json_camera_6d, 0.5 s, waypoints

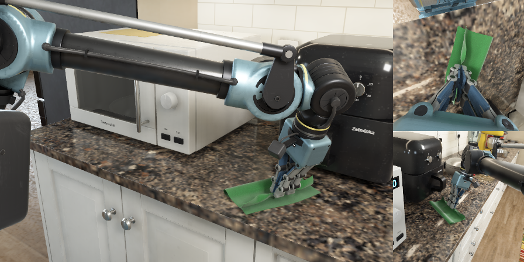R 186 118 807, -15 77 62, -40 -62 67, 2. Camera 434, 0 -93 -36
{"arm": {"position": [0.186, 0.118, 0.807], "rotation": [-0.905, 0.149, -0.399, -0.399, -0.625, 0.671], "gripper": 0.002}}

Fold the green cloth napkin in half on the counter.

{"arm": {"position": [0.186, 0.113, 0.804], "rotation": [-0.905, 0.149, -0.399, -0.399, -0.624, 0.672], "gripper": 0.035}}
